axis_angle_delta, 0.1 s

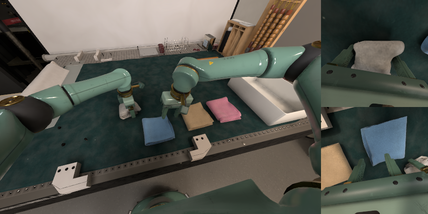R 438 -122 902, 0 20 -98, -3 98 20, 50. L 589 57 814, 0 0 -100, -99 -16 0, 93. Base. Camera 175 -17 1290, 63 -15 -76, -22 -97 0

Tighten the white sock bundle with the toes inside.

right position: 0.0 0.0 0.0
left position: -0.1 0.2 -0.3; rotation: 0.11 0.95 0.30 0.1; gripper: 8.6
base: 0.0 0.0 0.0
